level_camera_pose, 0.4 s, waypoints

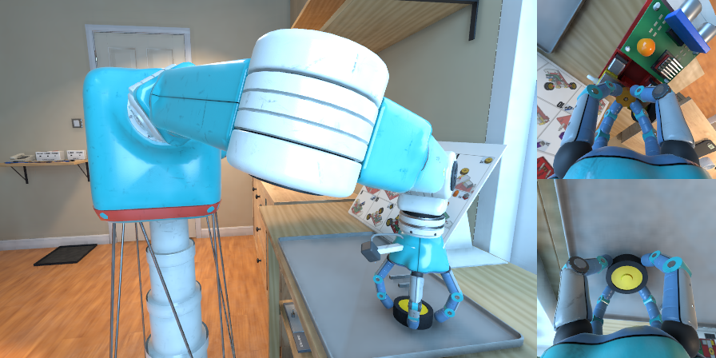R 225 278 398, 0 100 0, 47 0 88, 55, tips 0 -34 123, 35 0 123, 0 35 123, -35 0 123. L 162 125 894, -7 100 1, -99 -7 -15, 19, tips 0 16 122, 17 0 122, 0 -16 122, -15 0 123. Base. Camera 1111, 0 17 98, 100 1 0
R556570349500600500547500588055t500500500i500500500m500500500r500500500 L540531473493600501401493485019t500500500i500500500m500500500r500500500 B500500500

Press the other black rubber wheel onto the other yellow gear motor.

R556570350500600501547499588035t500516495i477500493m500478493r522500493 L540531473492600500402492484004t499476482i469490477m494534475r534492473 B500500501
